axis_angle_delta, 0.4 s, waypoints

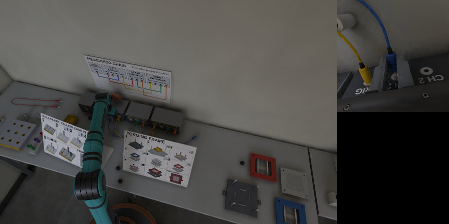R 774 63 56, 0 0 -100, 28 96 0, 14. Base. Camera -17 -307 1268, 57 -3 -82, -3 -100 1

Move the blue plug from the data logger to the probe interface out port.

position: -1.2 0.4 0.0; rotation: 0.81 0.58 -0.04 0.2; gripper: 0.0
base: 0.0 0.0 0.0
